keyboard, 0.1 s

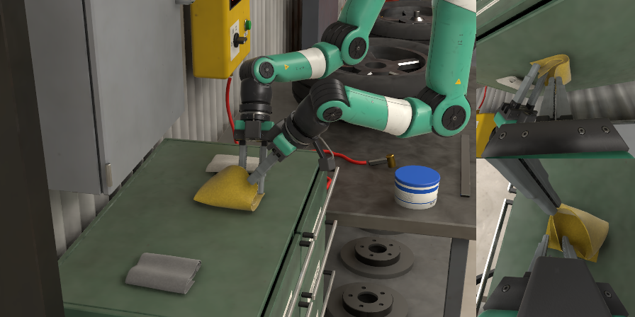R 15 729 1467, -7 86 -50, -99 0 13, 27. L 22 679 1415, -54 77 33, -52 0 -86, 2. Base. Camera 1693, -1 41 91, 100 2 0

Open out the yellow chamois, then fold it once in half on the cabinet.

R> d2 r1 l1 z4 L> z2
